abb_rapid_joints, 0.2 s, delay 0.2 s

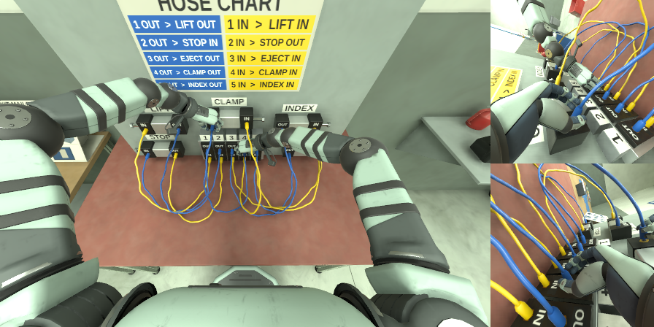R joints 90 14 55 62 8 -22 -117, 622 6 927, 35 11 -93, 0 99 12, 20, tips 14 23 104, 18 55 105, 3 56 105, -8 34 53. L joints 115 31 52 77 23 -32 -119, 620 126 1083, 36 1 -93, 0 100 1, 20, tips 13 -23 104, 21 -55 105, 6 -56 105, -8 -34 53. Torso joints 822. Base. Head 0 54. Camera 129 1 1545, 58 0 -81, 0 -100 0
T_ROB_R: MoveAbsJ [89.5,13.9,55.2,61.6,8.0,-21.5,-116.9], vmax, fine, tool0;
T_ROB_R: g_MoveTo 20.3;
T_ROB_R: Set_thumb [13.6,22.6,104.1];
T_ROB_R: Set_index [18.0,55.0,105.3];
T_ROB_R: Set_middle [3.3,56.2,104.7];
T_ROB_R: Set_ring [-8.3,33.9,53.1];
T_ROB_L: MoveAbsJ [115.1,30.9,52.1,77.2,23.2,-32.3,-119.2], vmax, fine, tool0;
T_ROB_L: g_MoveTo 20.4;
T_ROB_L: Set_thumb [13.1,-22.7,104.5];
T_ROB_L: Set_index [20.9,-55.1,105.5];
T_ROB_L: Set_middle [5.7,-56.2,105.3];
T_ROB_L: Set_ring [-8.1,-33.5,52.7];
Set_torso [822.4];
Set_base [0.0,0.0,0.0];
Set_head [0.1,54.3];

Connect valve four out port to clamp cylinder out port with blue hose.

T_ROB_R: MoveAbsJ [89.6,13.9,55.2,61.4,8.0,-21.8,-116.9], vmax, fine, tool0;
T_ROB_R: g_MoveTo 12.3;
T_ROB_R: Set_thumb [12.2,28.2,104.4];
T_ROB_R: Set_index [19.5,50.0,105.3];
T_ROB_R: Set_middle [5.6,51.2,104.8];
T_ROB_R: Set_ring [-8.3,34.0,55.1];
T_ROB_L: MoveAbsJ [115.1,30.9,52.0,77.2,23.2,-32.4,-119.2], vmax, fine, tool0;
T_ROB_L: g_MoveTo 11.3;
T_ROB_L: Set_thumb [13.0,-28.0,104.5];
T_ROB_L: Set_index [20.3,-49.2,105.5];
T_ROB_L: Set_middle [5.5,-50.8,105.1];
T_ROB_L: Set_ring [-8.1,-33.8,55.2];
